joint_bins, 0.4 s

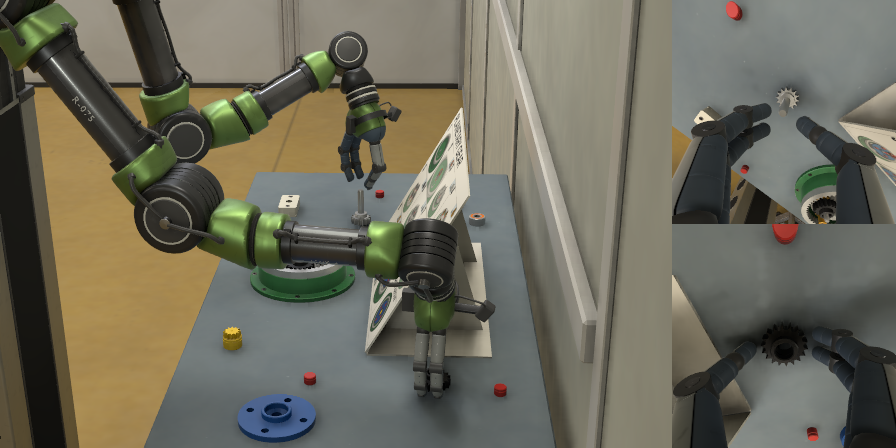R joints 3 29 60 40 -89 90, 645 -181 16, 0 0 -100, -6 -100 0, 59, tips 0 -38 145, 12 37 146, -12 37 146. L joints 30 5 110 32 -103 116, 459 390 99, -9 9 -99, 70 -70 -13, 26, tips 0 22 146, 12 -21 147, -12 -21 147. Torso joints 668. Base. Camera 748 -1570 852, -16 91 -39, 99 16 -2

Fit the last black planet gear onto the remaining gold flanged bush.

128 128 128 128 128 128 98 128 132 128 128 124 128 128 124 128 128 128 128 128 128 128 53 128 128 128 128 128 128 128 128 128 128 128 128 128
